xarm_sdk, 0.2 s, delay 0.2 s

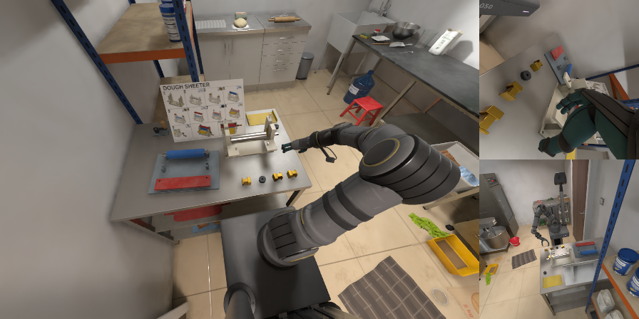R 397 -169 141, 35 -4 -93, 26 97 5, 58, tips 12 4 104, 18 75 106, 4 75 105. Base. Head -11 55. Camera 10 144 704, 56 -11 -82, -19 -98 0
arm.set_servo_cartesian([397.1, -169.5, 140.9, 176.9, 20.7, 164.0])
arm.set_gripper_position(608)
arm.move_thumb(12.3, 4.4, 104.2)
arm.move_index(17.8, 74.7, 105.5)
arm.move_middle(3.6, 74.6, 105.3)
base.move(0.0, 0.0, 0.0)
head.move(-10.9, 55.0)

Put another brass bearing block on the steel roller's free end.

arm.set_servo_cartesian([338.9, -182.4, 88.1, 179.8, 10.9, 178.7])
arm.move_thumb(12.4, 4.0, 104.2)
arm.move_index(17.8, 74.9, 105.5)
arm.move_middle(3.6, 75.0, 105.4)
base.move(0.0, 0.1, 0.0)
